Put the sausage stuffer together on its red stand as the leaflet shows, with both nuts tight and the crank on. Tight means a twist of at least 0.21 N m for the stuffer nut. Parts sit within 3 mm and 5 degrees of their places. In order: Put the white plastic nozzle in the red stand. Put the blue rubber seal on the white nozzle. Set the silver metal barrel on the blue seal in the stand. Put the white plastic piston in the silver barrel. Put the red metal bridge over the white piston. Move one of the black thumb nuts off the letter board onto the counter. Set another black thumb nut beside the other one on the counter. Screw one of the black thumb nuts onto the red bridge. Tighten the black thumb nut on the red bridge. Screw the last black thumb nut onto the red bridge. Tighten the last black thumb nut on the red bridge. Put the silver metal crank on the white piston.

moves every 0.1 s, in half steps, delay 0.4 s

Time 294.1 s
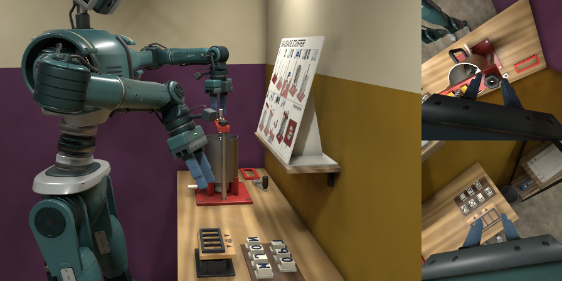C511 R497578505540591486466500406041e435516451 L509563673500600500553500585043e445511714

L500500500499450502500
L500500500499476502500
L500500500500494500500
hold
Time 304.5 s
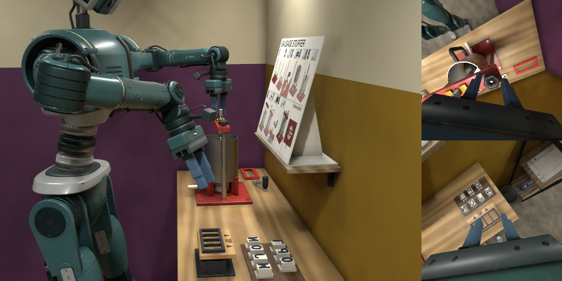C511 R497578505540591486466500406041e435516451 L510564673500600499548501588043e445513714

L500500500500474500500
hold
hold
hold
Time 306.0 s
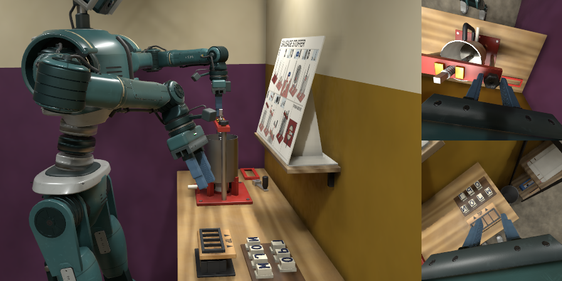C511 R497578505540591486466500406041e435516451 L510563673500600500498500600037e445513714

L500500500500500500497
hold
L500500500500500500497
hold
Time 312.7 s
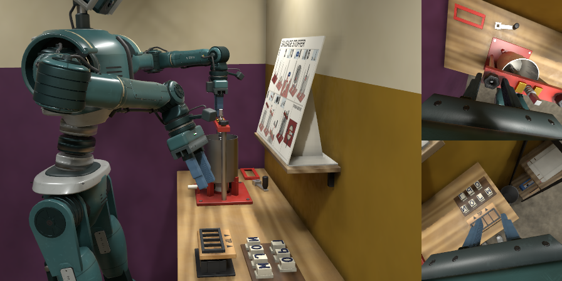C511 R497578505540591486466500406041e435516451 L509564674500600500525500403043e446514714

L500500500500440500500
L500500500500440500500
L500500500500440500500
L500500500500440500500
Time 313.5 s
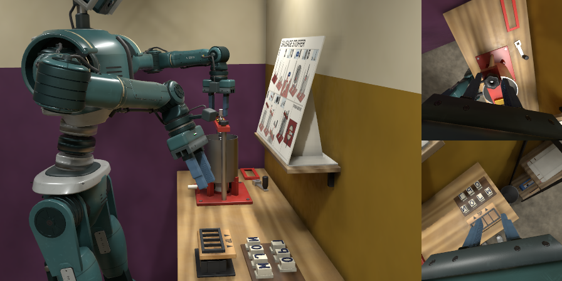C511 R497578505540591486466500406041e435516451 L509564673500600499590500457043e446515714

L501500498500438500500
L501500498500438500500
L500500500500440500500
L502500501499440502500
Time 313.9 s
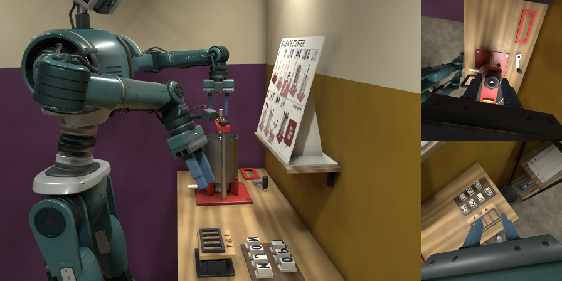C511 R497578505540591486466500406041e435516451 L509564673500600499600500502043e445514714

L502500501499440502500
L501500498500440500500
L500500500500440500500
L500500500500440500500
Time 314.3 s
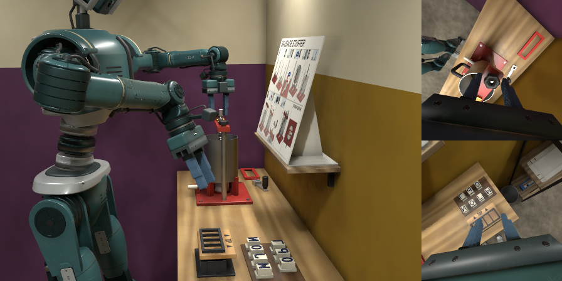C511 R497578505540591486466500406041e435516451 L509564673500600499585501552043e445515714

L500500500500438500500
L500500500500438500500
L500500500500440500500
L500500500501440503500
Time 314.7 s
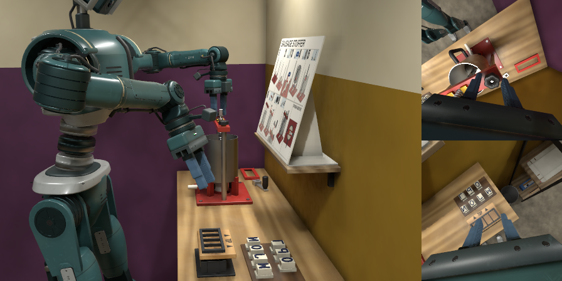C511 R497578505540591486466500406041e435516451 L510564673500600499558501581043e445515714

L499500502499450502500
L500500500500474500500
hold
L500500500
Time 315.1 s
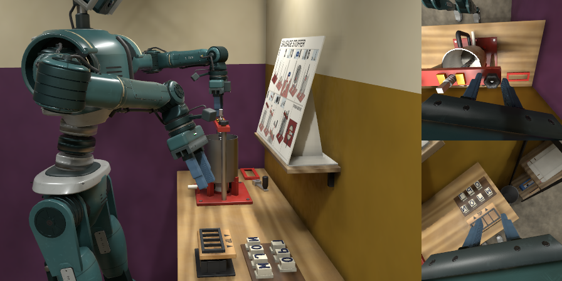C511 R497578505540591486466500406041e435516451 L510564673500600499510501600043e445515714

hold
hold
hold
hold
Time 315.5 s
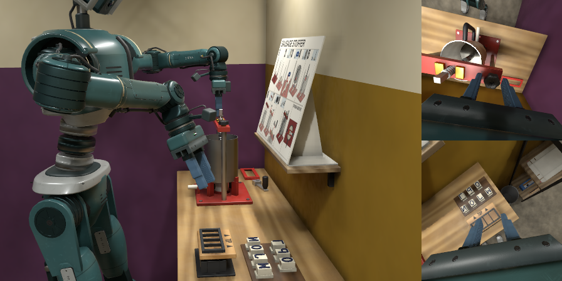C511 R497578505540591486466500406041e435516451 L510564673500600499498501600043e445515714

L498500499500500500497
hold
L500500500500500500497
hold
L500500500500500500497
hold
L500500500500500500497
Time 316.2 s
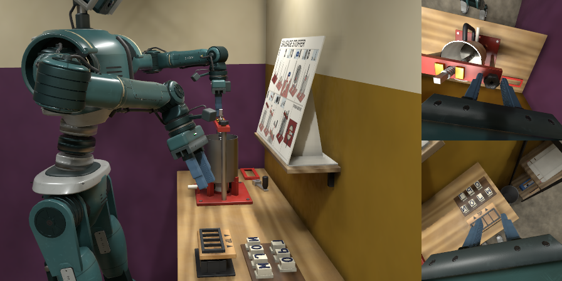C511 R497578505540591486466500406041e435516451 L510564673500600499498501600040e445515714

hold
L500500500500500500497
hold
L500500500500500500497
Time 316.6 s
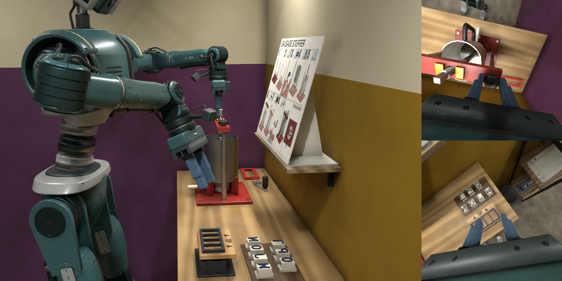C511 R497578505540591486466500406041e435516451 L510564673500600499498501600034e445515714

hold
L500500500500500500497
hold
L500500500500500500497
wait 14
L500500500500516500500
L500500500500548500500
L500500500500570500500
L500500500500578500500
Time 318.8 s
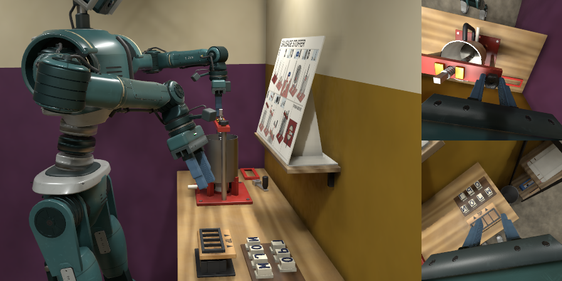C511 R497578505540591486466500406041e435516451 L510564673500600499498501600028e445515714

L500500500500578500500
L500500500498578499500
L500500500498578499500
L500500500501578498500
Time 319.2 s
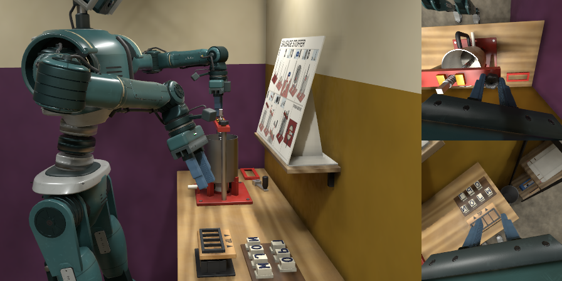C511 R497578505540591486466500406041e435516451 L510564673500600499529501596028e445515714

L500500500501578498500
L500500500500580500500
L500500500500580500500
L500500500498578499500
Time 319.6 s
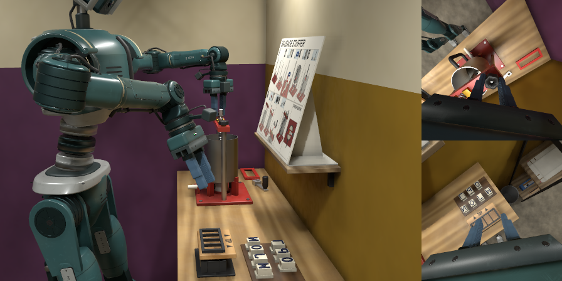C511 R497578505540591486466500406041e435516451 L509564673500600499582501557028e445515714

L500500500500578500500
L500500500500578500500
L500500500498578499500
L500500500498580499500
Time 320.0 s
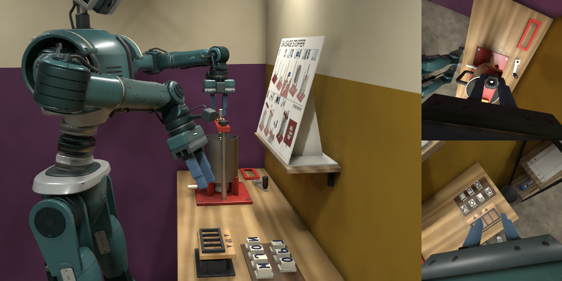C511 R497578505540591486466500406041e435516451 L509564673500600499600500501028e446515714

L500500500501580498500
L500500500501578498500
L500500500500578500500
L500500500500578500500
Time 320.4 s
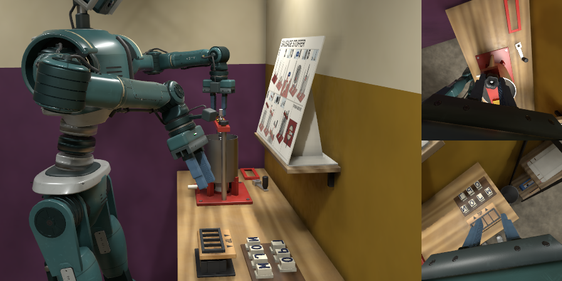C511 R497578505540591486466500406041e435516451 L509564673499600499583500445028e446516713

L500500500500580500500
L500500500500564500500
L500500500500532500500
hold
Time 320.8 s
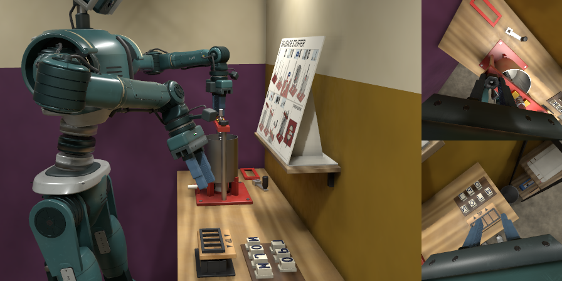C511 R497578505540591486466500406041e435516451 L509564674499600500538500407028e447516713

hold
L500500500500500500515
hold
hold
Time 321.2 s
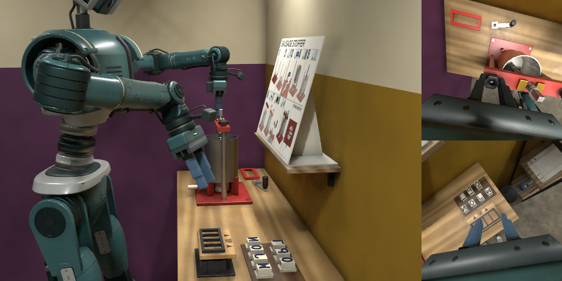C511 R497578505540591486466500406041e435516451 L509564674500600500502500400028e447516713

hold
hold
hold
hold
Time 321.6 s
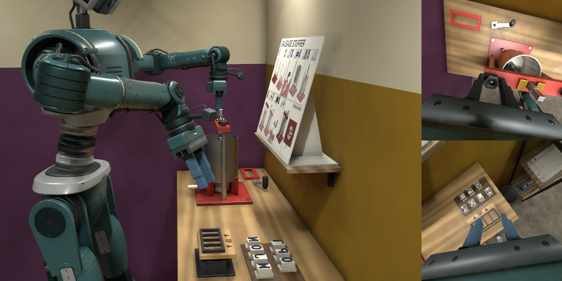C511 R497578505540591486466500406041e435516451 L509564674499600500502500400038e447516713

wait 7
L500500500500488500500
L500500500500464500500
L500500500500446500500
L500500500500440500500
L500500500500438500500
L498500499500438500500
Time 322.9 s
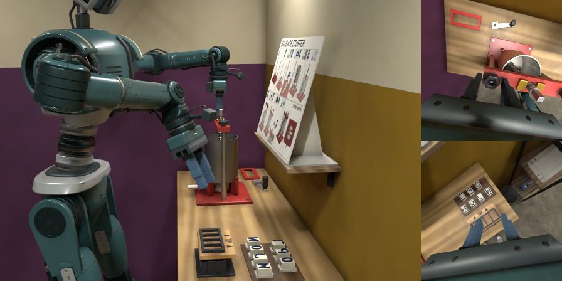C511 R497578505540591486466500406041e435516451 L509564674500600500505500400043e447516713

L498500499499440502500
L500500500499440502500
L502500501500438500500
L500500500500438500500
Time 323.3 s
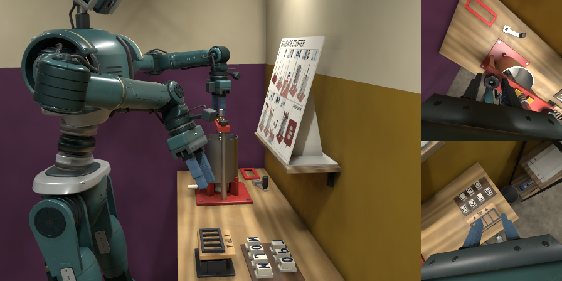C511 R497578505540591486466500406041e435516451 L509564673500600500547500412043e447516713

L500500500500440500500
L500500500500440500500
L500500500500440500500
L501500498500440500500
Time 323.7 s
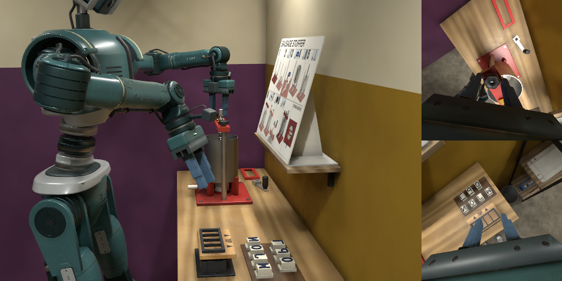C511 R497578505540591486466500406041e435516451 L509564673499600499585500447043e446516713

L501500498500438500500
L500500500500438500500
L500500500500440500500
L500500500500440500500
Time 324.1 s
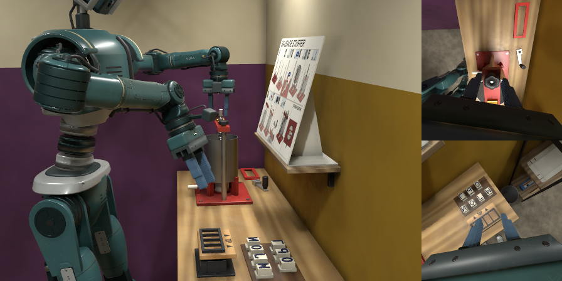C511 R497578505540591486466500406041e435516451 L509564673499600499599501485043e446516713

L500500500500438500500
L500500500500440500500
L500500500499440502500
L499500502499438502500
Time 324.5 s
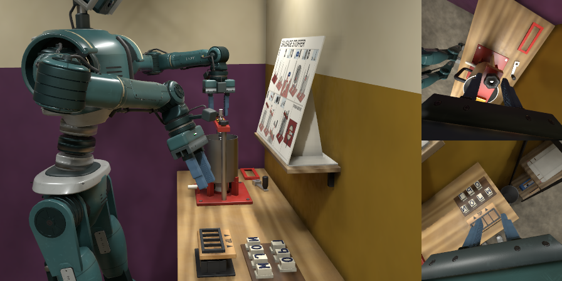C511 R497578505540591486466500406041e435516451 L509564673500600499595501531043e446516714

L499500502500438500500
L500500500500440500500
L500500500500440500500
L500500500500440500500
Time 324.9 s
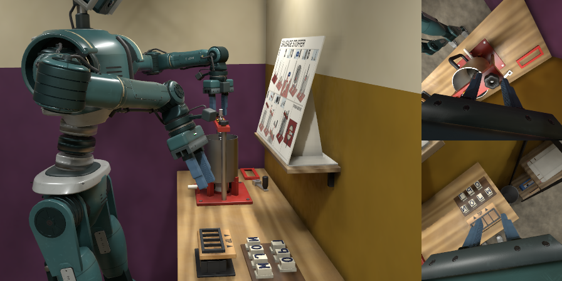C511 R497578505540591486466500406041e435516451 L509564673500600498567501574043e445516714

L500500500500438500500
L500500500500450500500
L500500500500476500500
hold
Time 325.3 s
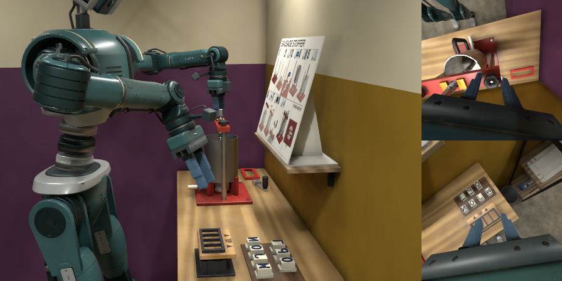C511 R497578505540591486466500406041e435516451 L510564673500600498527501596043e445516714

L503500499
hold
hold
hold
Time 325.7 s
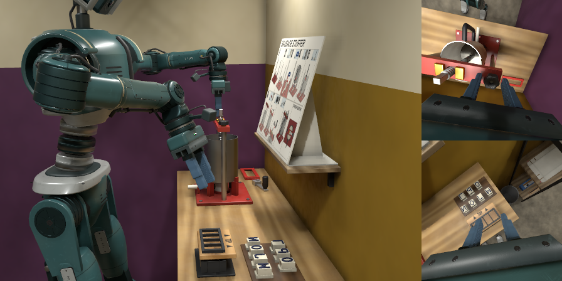C511 R497578505540591486466500406041e435516451 L510564673501600499498501600043e445516714

hold
L500500500500500500497
hold
L500500500500500500497
hold
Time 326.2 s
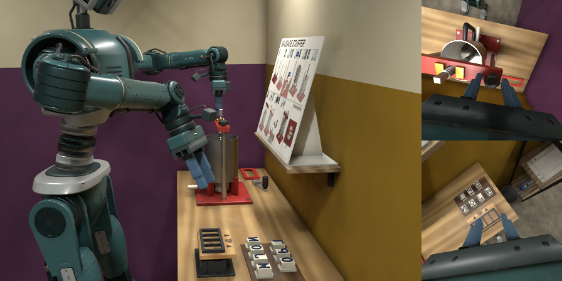C511 R497578505540591486466500406041e435516451 L510564673501600499499501600043e445516714

L500500500500500500497
hold
L500500500500500500497
hold
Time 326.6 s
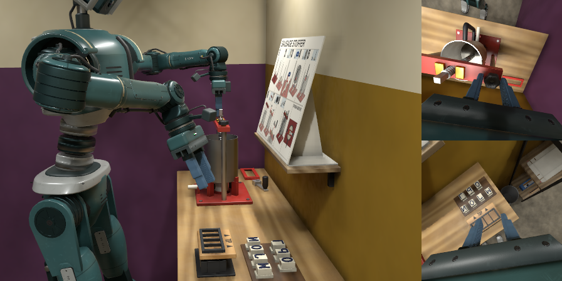C511 R497578505540591486466500406041e435516451 L510564673501600499499501600037e445516714

L500500500500500500497
hold
L500500500500500500497
hold
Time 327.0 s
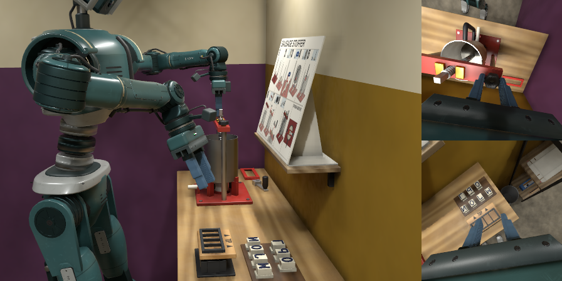C511 R497578505540591486466500406041e435516451 L510564673501600499499501600031e445516714

L500500500500500500497
hold
L500500500500500500497
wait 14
L500500500500514500500
L500500500500546500500
L501500498500570500500
L500500500500578500500
L500500500500580500500
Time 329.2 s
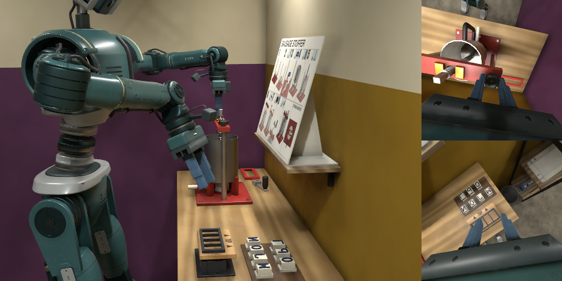C511 R497578505540591486466500406041e435516451 L510564673501600499499501600028e445516714

L500500500500578500500
L500500500500578500500
L500500500500580500500
L500500500500580500500
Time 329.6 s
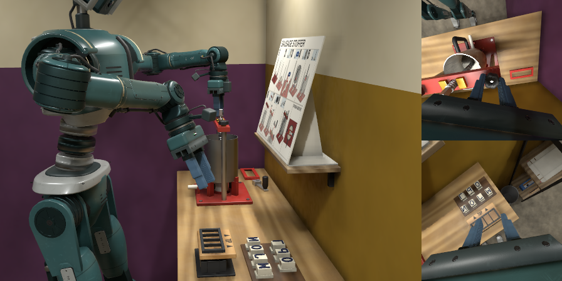C511 R497578505540591486466500406041e435516451 L510564673500600499542501591028e445516714

L500500500500578500500
L500500500500578500500
L500500500499578497500
L500500500499580497500
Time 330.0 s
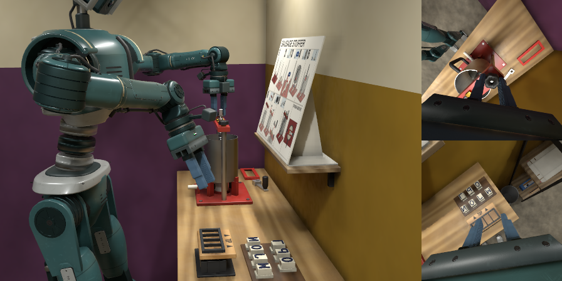C511 R497578505540591486466500406041e435516451 L509564673499600499590501544028e446517713

L500500500500580500500
L500500500500578500500
L500500500500578500500
L500500500500578500500
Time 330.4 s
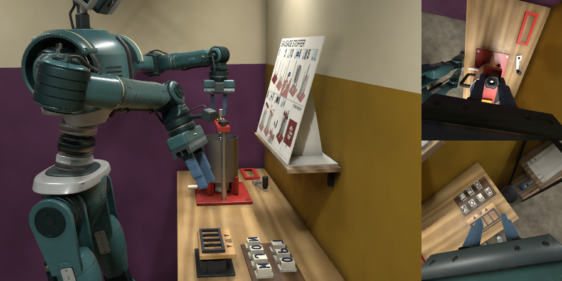C511 R497578505540591486466500406041e435516451 L509564673499600499600501494028e446517713

L500500500501578498500
L500500500501578498500
L500500500500580500500
L500500500500580500500
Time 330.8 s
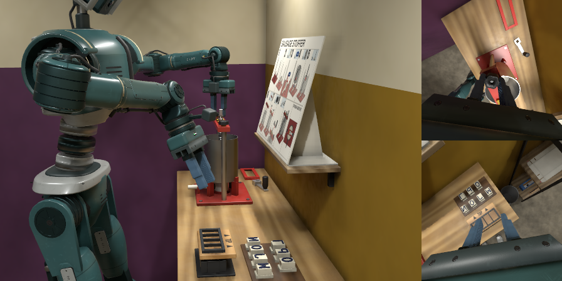C511 R497578505540591486466500406041e435516451 L509564673499600499574501433028e447518713

L500500500500564500500
L500500500500532500500
hold
hold
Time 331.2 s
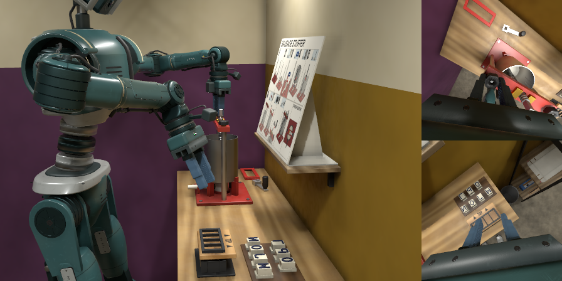C511 R497578505540591486466500406041e435516451 L508564674499600500531500405028e447518713

L500500500500500500515
hold
hold
hold
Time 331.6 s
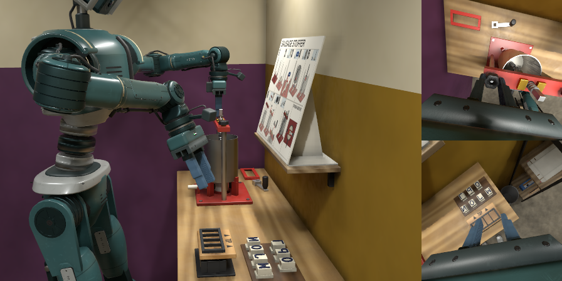C511 R497578505540591486466500406041e435516451 L508564674499600500502500400028e447518713

hold
hold
hold
hold
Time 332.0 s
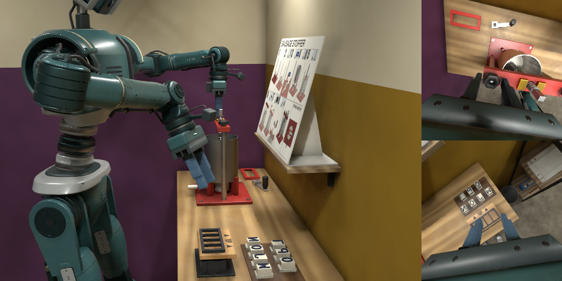C511 R497578505540591486466500406041e435516451 L508564674499600500502500400043e447518713

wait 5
L500502500499500497500
hold
L501500498498500499500
hold
hold
hold
L500500500500496500500
L500500500500474500500
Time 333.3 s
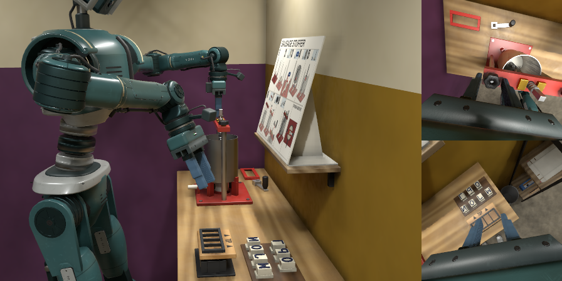C511 R497578505540591486466500406041e435516451 L508564674500600499502499400043e446517713

L500500500500452500500
L499500502500442500500
L499500502500438500500
L500500500500438500500
